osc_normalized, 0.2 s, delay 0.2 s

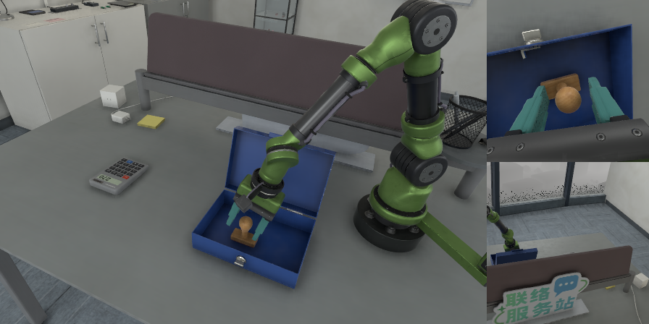R 380 -78 806, 26 -10 -96, 68 -69 25, 58. Camera 595 365 1348, -33 -74 -59, -93 37 6

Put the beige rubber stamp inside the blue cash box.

[-0.020, 0.022, 0.248, 0.000, 0.000, 0.000, -1.00]
